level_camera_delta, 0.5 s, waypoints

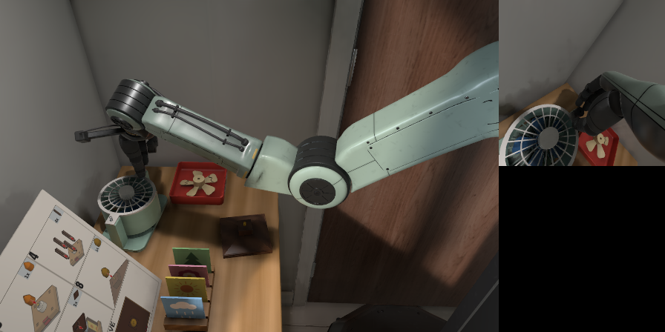R -259 562 658, -2 100 -1, -28 1 96, 26, tips 19 33 149, 31 79 150, 8 79 150, -13 48 80. Base. Camera 1426, 0 65 76, 100 0 0

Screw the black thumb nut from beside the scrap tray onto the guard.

R501501501502427501501t500500500i500500500m500500500r500500500 B500500500
